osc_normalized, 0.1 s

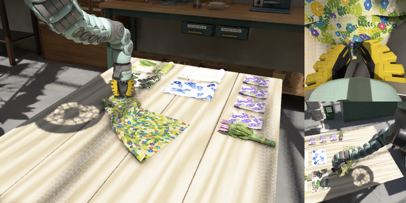R 551 243 24, 0 2 -100, -93 37 1, 18. Camera 233 -797 513, 35 83 -44, 92 -39 2

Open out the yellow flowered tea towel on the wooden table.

[-0.004, 0.003, -0.013, 0.000, 0.000, 0.000, 0.62]
